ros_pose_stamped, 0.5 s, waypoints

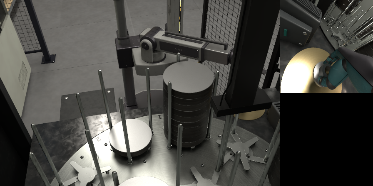R 556 414 18, 0 0 -100, 92 -40 0, 41, tips 15 16 122, 22 69 123, 3 74 123, -13 67 120, -27 67 108. Camera 1592 -253 1151, -74 7 -67, 15 99 -7
pose: {position: {x: 0.5557, y: 0.4135, z: 0.0181}, orientation: {x: 0.836, y: 0.549, z: 0.002, w: 0.000}}
gripper: {position: 0.0410}
thumb: {thumb_x: 0.0155, thumb_y: 0.0159, thumb_z: 0.1220}
index: {index_x: 0.0216, index_y: 0.0692, index_z: 0.1228}
middle: {middle_x: 0.0034, middle_y: 0.0745, middle_z: 0.1233}
ring: {ring_x: -0.0129, ring_y: 0.0675, ring_z: 0.1196}
little: {little_x: -0.0274, little_y: 0.0666, little_z: 0.1077}

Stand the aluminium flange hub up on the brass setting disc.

pose: {position: {x: 0.5498, y: 0.4048, z: 0.0636}, orientation: {x: 0.836, y: 0.549, z: 0.001, w: 0.000}}
gripper: {position: 0.0643}
thumb: {thumb_x: 0.0155, thumb_y: 0.0058, thumb_z: 0.1220}
index: {index_x: 0.0207, index_y: 0.0878, index_z: 0.1230}
middle: {middle_x: 0.0034, middle_y: 0.0872, middle_z: 0.1234}
ring: {ring_x: -0.0130, ring_y: 0.0867, ring_z: 0.1197}
little: {little_x: -0.0275, little_y: 0.0862, little_z: 0.1051}
